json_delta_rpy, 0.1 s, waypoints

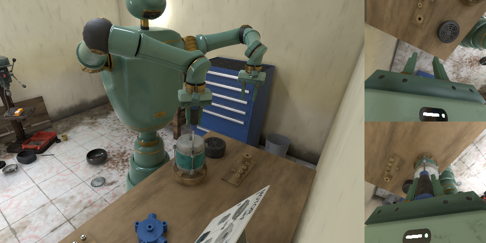R 431 -18 308, -4 2 -100, -40 -92 0, 29. L 391 337 312, 0 0 -100, -86 -50 0, 40. Base. Camera 971 -456 676, -72 52 -47, 58 82 1

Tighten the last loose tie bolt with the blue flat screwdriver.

{"right": {"position": {"x": -0.7, "y": 1.6, "z": -3.9}, "rotation": {"roll": -0.1, "pitch": 0.6, "yaw": -15.8}, "grip": 0.17}, "left": {"position": {"x": 0.3, "y": -0.5, "z": -0.1}, "rotation": {"roll": -0.3, "pitch": 0.0, "yaw": 0.1}}}
